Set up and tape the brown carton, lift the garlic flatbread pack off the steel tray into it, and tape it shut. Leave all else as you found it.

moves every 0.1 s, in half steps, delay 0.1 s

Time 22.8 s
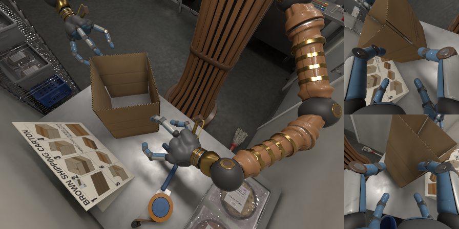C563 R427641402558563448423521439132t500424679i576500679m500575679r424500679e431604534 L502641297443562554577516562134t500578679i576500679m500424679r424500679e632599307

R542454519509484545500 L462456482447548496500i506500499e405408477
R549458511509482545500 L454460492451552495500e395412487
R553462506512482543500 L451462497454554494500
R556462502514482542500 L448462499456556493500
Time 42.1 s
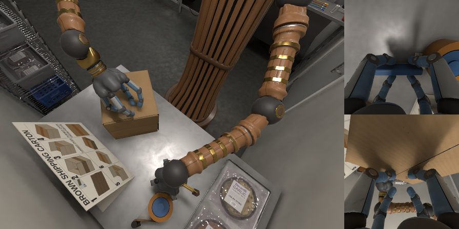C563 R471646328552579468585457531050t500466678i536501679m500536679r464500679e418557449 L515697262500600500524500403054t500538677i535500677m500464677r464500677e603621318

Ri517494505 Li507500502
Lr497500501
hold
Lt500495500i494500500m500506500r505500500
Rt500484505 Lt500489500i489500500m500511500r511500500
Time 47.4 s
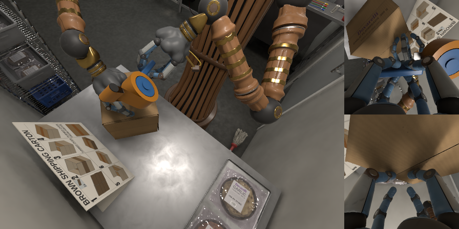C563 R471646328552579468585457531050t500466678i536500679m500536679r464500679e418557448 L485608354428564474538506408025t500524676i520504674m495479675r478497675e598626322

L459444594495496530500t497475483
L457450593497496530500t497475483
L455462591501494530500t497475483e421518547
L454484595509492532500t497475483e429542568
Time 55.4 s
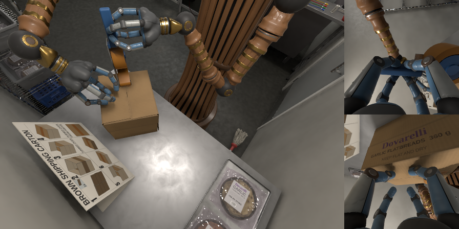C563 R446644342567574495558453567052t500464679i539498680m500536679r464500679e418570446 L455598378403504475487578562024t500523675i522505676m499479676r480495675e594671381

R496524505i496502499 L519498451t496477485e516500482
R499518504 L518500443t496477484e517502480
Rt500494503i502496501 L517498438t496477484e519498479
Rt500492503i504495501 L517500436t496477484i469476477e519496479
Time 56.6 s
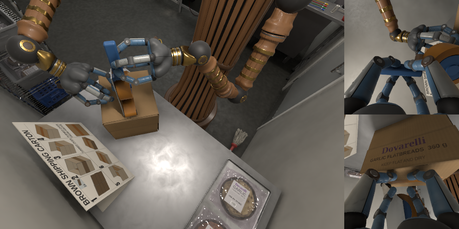C563 R445646342567574496556453568047t500469677i532501678m500536679r464500679e418572445 L466598338403503475487577562024t500523675i522505676m499479676r480495675e607669368

Rt500482506i510492503 L514496454504498501500t496477485e511492478
Rt500481506i511492504 L515494450510498503500t496477485
Rt500481506 L521488431524500505500t496477485
Rt500480506i512493504 L528480410537500509500t496477485i468476476
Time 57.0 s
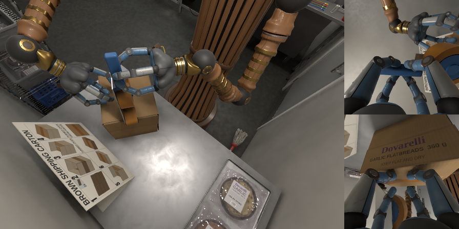C563 R445646342567574496556453568048t500468678i532500678m500536679r464500679e418572446 L469597325403504475485571569024t500523675i521505676m498479676r480495675e610667363

Ri513493504 L529478398545500512500t496477485
Rt500480506 L529482398546500512500t496477485
Rt500479506i514494504 L529498400548500513500t496477485e514482467
Ri515494504 L526520401552500514500t496477485e515490479
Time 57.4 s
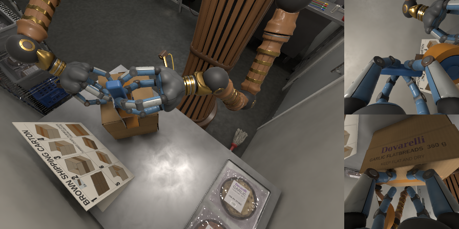C563 R445646342566575496557453568049t500467678i533499678m500536679r464500679e418571446 L475595303403504477480540589024t500523675i521505676m499479676r480495675e612662355

Rt500478506 L529538400554498515500t496477485e513498491
Ri516495504 L531548401558498516500t496477485e511500497
L527554404560500516500t496477485e507498496
Ri517496504 L524560407558500516500t496478485e504494493
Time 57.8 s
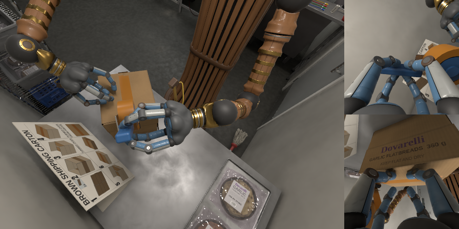C563 R445645342566575496557454568051t500465678i534498678m500536679r464500679e418571446 L481605281402502478478496597024t500522675i522505676m500479676r480494675e615662354

L523570419558498516500t496478485e502500499
Ri516497505 L521582433559498514500t496478485i467475475
Rt500481506i516497505 L516594446559498514500t496478486m518530477r527526479
Ri516498505 L512600454556498515500t496478486
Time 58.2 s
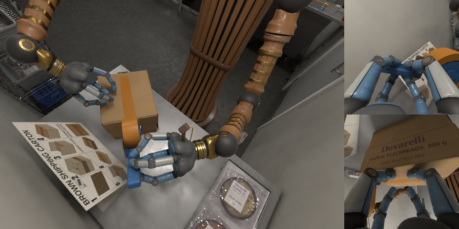C563 R445645342566575496557454568051t500465678i535498678m500536679r464500679e418571446 L486623265402500478481452586023t500522674i522507676m503479675r482492674e615663355

L511604457556500515500t496479487m515530478
L510600459555500513500t496479487
Rt500482506i516499505 L508564475536498507500t496480487m513530478
L502520492t496481487i466472474m512530478
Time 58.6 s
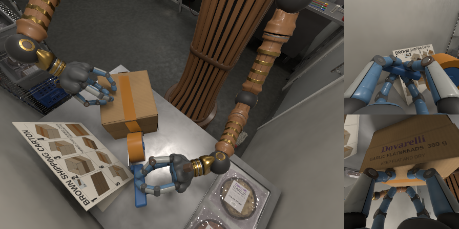C563 R445645342566575496556454568051t500465678i535499678m500536679r464500679e418571445 L488644256402499478487424564021t500520673i522510676m506479675r483489673e613664357

L499498502t496481487m510530478r524531481
Ri517499506 L501494502502500501500t496481487m508529479r523531482
L501496502504500501500t496482488m506529480
Rt500482506 Lt497482488m505529480r522532483
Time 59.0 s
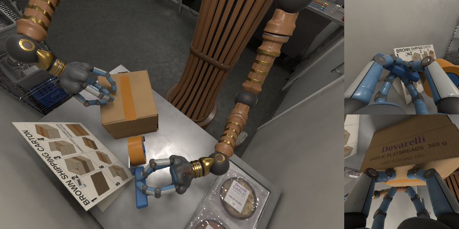C563 R445645342566575496556454568051t500465678i535499679m500536679r464500679e418571445 L488644256402499478486424563020t500519673i522512675m508480674r485487672e613664357

Rt500483505i518500505 Lt497482488
Lt497482488m504529480
Ri518500505 Lt497482488
Rt500483505 L499498502504500501500t497482488m503529480
L498498501t497482488
Ri519500505 Lt497482488m503529480
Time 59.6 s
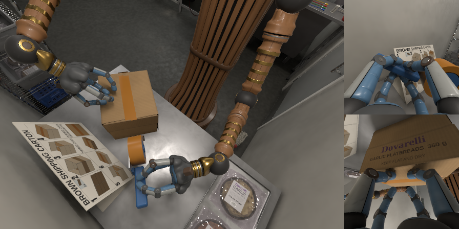C563 R445645342566575497556453569050t500466678i535499679m500536679r464500679e418571445 L488644256403499478487423562020t500519673i522512675m507480674r484488672e613664357

Lt498482488m502529480
Rt500483505 Lt498482488
Lt498482488m501529480
Rt500484505 L501506502513500504500t498482488
Ri520500506 L501522504534496511500t498482488m501529480
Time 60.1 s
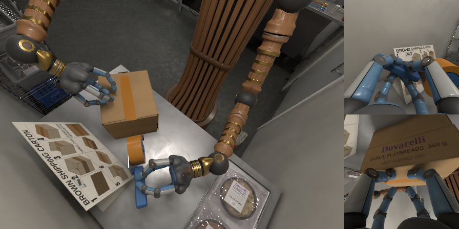C563 R445645342566575497556453569050t500466678i535500679m500536679r464500679e419571445 L487644256403499478487422562019t500519673i521512675m507480674r484488672e613664358

L501534504550494515500t498482488m500529480e499510516
L501536504555494519500t498481488i465470474m500531480r524532482e499510516
L500530506545494516500t499481488m500531479
Ri520500505 L496518511529496509500t499481488m499531479
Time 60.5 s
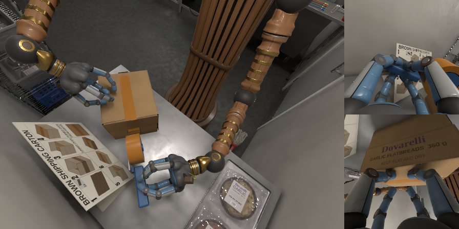C563 R445645342566575497556453569050t500466678i535500679m500536679r464500679e419571445 L487651257404496473495405531019t500519673i521512675m506480675r484488672e613667363

L498506514513498504500t499481487
Ri521499505 L497500516
L497498518
L497496518504500501500
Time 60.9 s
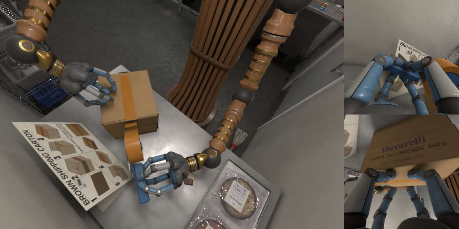C563 R445645342566575497556453568050t500466678i535501679m500536679r464500679e419571445 L487653260404496472497403523019t500519673i520512675m505480675r484487673e613669366

L497496518t499481488m498531479r525532481
L495496515
Rt500484505 L493498515
L493498515500502500500m496532478
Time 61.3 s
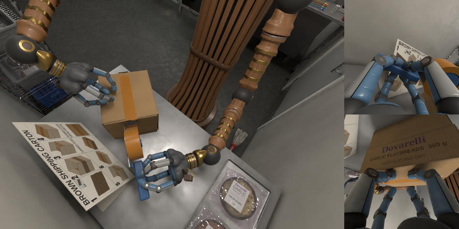C563 R445645342566575497556453568050t500466678i536502679m500536679r464500679e419571445 L486653262404496471497403522019t500519673i521512675m506480675r484487673e613669367

Ri520496505 L496500513
L496504513500502500500
Ri519495505 L495506511498502499500
L495508511m495532478
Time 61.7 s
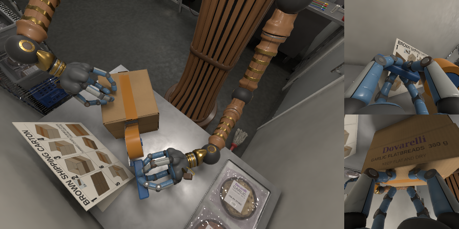C563 R445645342566575497556453568050t500466678i537502679m500536679r464500679e419571445 L487653263404496471497403524019t500519673i521512675m505480675r484487673e613670368

Ri519494505 L496504505498500499500
L500492492494500498500
Ri518494505 L508476475492500498500
Ri518493505 L514460454490500497500
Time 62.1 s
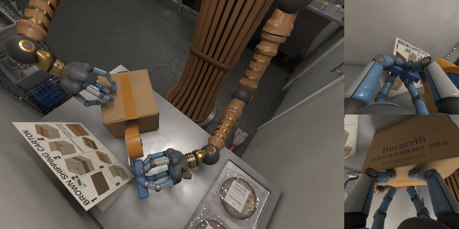C563 R445645342566575497556453568050t500465678i537502679m500536679r464500679e419571445 L486653261404496472495404529019t500518673i519512675m504480675r483487673e613668365

L518452441489500496500i468470475m495532478r527532480
L521442433487500496500
L521438431487500496500
Rt500486505i517493505 L521434431486500498500t501481488i467470475m495533477r528532479
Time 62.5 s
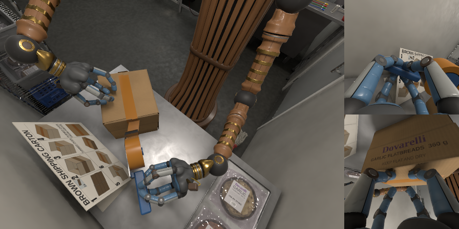C563 R445645342566575497556453568051t500465678i537501679m500536679r464500679e418571445 L490642248404496473492409540018t500518673i519512674m503480675r482487673e613661353

Ri517492505 L517448445490500499500e501458444
L508472473496500499500
hold
Rt500486504i516491504 L499498504
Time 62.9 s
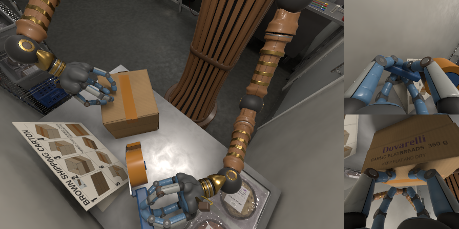C563 R445645342566575497556453568050t500465678i537501679m500536679r464500679e418571445 L493633238404496473491412547018t500518673i519512674m503480675r482487674e613656346

Lt501481487m494533476r529532478
L497482516496498499500
L490446547480498492500
L486416573468500488500
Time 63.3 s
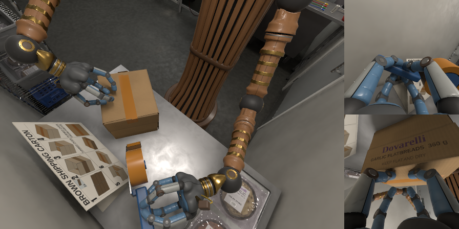C563 R445645342566575497556453568051t500465678i537501679m500536679r464500679e418571445 L493631241404496473489414551018t500518673i518511674m502480675r482487674e614657347

Ri515490504 L486406579464502487500
L485412583464502487500
L484416587462500488500
Rt500488505 L478424598462502488500
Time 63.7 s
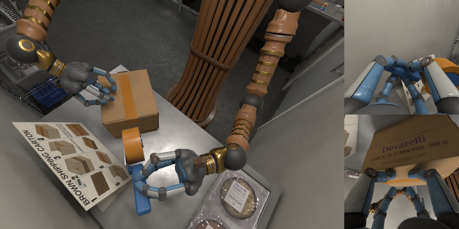C563 R445645342566575497556453568051t500465678i537501679m500536679r464500679e419571445 L489611259404499473480435573018t500518673i518511674m501481675r482488674e616660350

Ri514490504 L472434613462502488500e496508511
L468444626461502490500
Rt500488504 L468452639459502491500
L468458645457502489500
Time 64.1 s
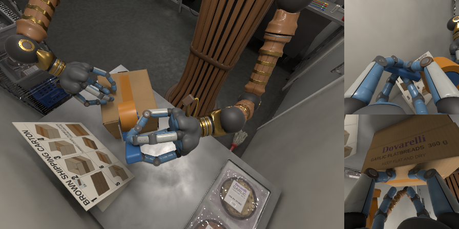C563 R445645342566575497556453568051t500465678i537501679m500536679r464500679e418571445 L483597285403500474476464590018t500518673i518511674m500481675r481488674e614663356

L466460646459502490500t501481487m497534476r531531476
L466462644459500490500e475510521
Ri513489504 L466468646459500490500t501481487i470472476m501534476e473506519
L463478648461502490500e468508524
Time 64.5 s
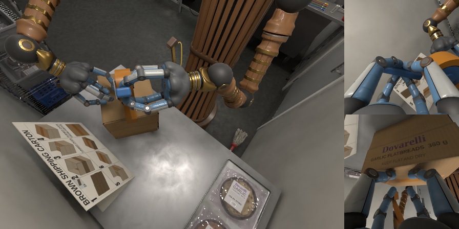C563 R445645342566575497556453568051t500465678i537501679m500536679r464500679e419571445 L476589318404500473473499596018t500518673i516508674m494481675r478491675e608666362

Ri513489503 L461490647465502491500t501481487i472473477m506533476e463510531
L462502645467502492500e464512535
R503520503500500500500 L462510645467502492500i472474478m508533476r535526474e465512539
Ri512488503 L462516645467502492500e465510539
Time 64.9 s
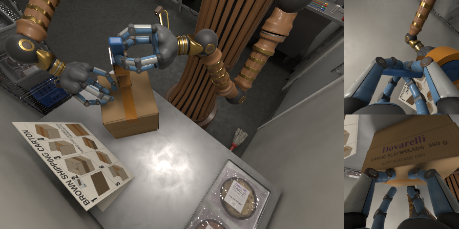C563 R445645342566575497556453568051t500465678i537501679m500536679r464500679e418571445 L467588351403500474475529592018t500518674i516507674m493481675r477493676e600668370

Rt500489504 L463516648467502492500m509533476e460504536
L463516648467500492500e453498530
L463518648467500492500m511533476e449492524
L463524641465500491500e449490522
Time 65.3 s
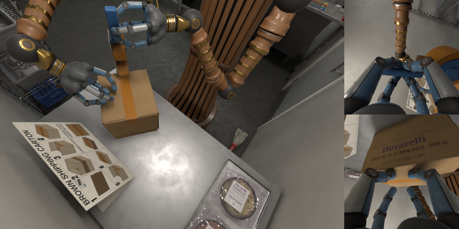C563 R445645342566575496557454568051t500465678i536501679m500536679r464500679e418571445 L458592384403500474479555581018t500519674i516507674m493481675r477493676e590668377

Ri511488503 L465536636465502491500e451490523
L464548629463502491500m513533476e458492523
Rt500490504 L465562621461500490500e463494524
L467572615461500490500e467494525
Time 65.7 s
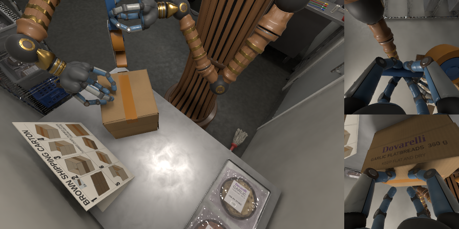C563 R445645342566575496557454568051t500465678i536500679m500536679r464500679e418571445 L449601414403500474484577562018t500519674i516506674m492481675r477494676e580667383

L468580610461502490500t499480487m515533476r536525473e470492524
L473582594461502490500e473492519
Ri510487503 L478582571465502491500t499480487m518533476r537524473e483496514
L483584547467502490500t499480487e495500509
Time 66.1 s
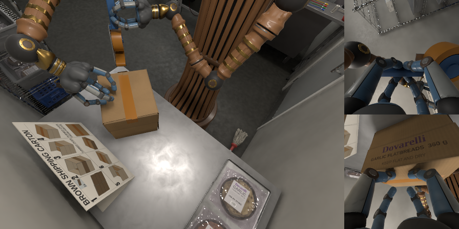C563 R445645342566575496557454568051t500465679i536500679m500536679r464500679e418571445 L442620437403499474490593536018t500519674i516506674m491481675r476495676e574666388

L489588524469502491500t498480487m520533476e509504505
L494592513473500492500t498480487e518508501
Rt500491503 L496592507475500492500t498480487m521532476e516508501
Ri510487502 L496592507473502492500t498480487e515506500
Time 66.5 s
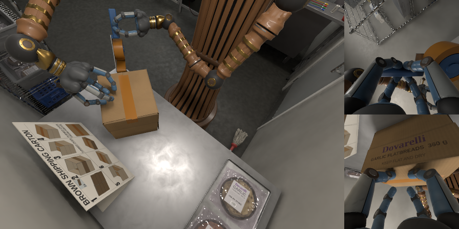C563 R445645342566575496557454568051t500465679i536500679m500536679r464500679e418571445 L439640443403500474496599514019t500519674i516506674m491481675r476495676e578668389

L496590505473502492500t498480487m522533475r537523472e508504500
Ri509487502 L497572503479500494500t497480487m523533475
L499534504489500496500t497480487m524533475
L502506501t497479487
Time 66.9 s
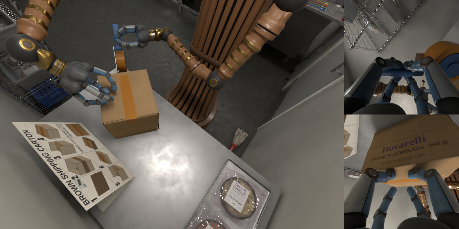C563 R445645342566575496557454568051t500465678i536500679m500536679r464500679e419571445 L438658444403500475500600498019t500520674i516506674m491482675r476495676e580668390

Lt497479487m525532475
Lt497479487m526533475
L502498501496500499500t496479486
Rt500492504 L502498499494500498500t496479486m527532474
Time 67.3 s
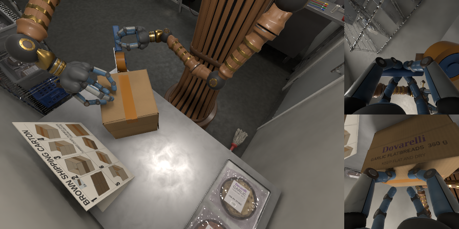C563 R445645342566575496557454568051t500465678i536500679m500536679r464500679e419571445 L438658444403500475501600497019t500520674i516506674m491481675r476495676e580668390

Ri508487503 L504502495481496494500t496479486
Rt500492503i508486502 L503506490463492491500t496479486
L503506490455492490500t496479486
L505506489457492489500t496479487i473475479r538523472
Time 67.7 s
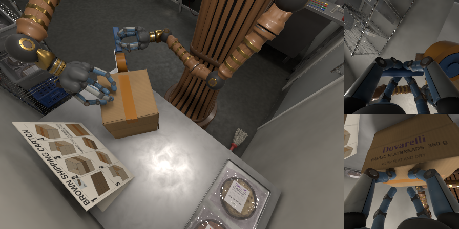C563 R445645342566575496557454568051t500465679i536500679m500536679r464500679e418571445 L438659443404500471506598479019t500520674i516506674m491481675r476496676e578667389

L506502487469494491500t496479487e487490488
L504492487480498496500t495479486
L505486485488498498500t495479486
Ri508487502 L507484485t495479486i474475479
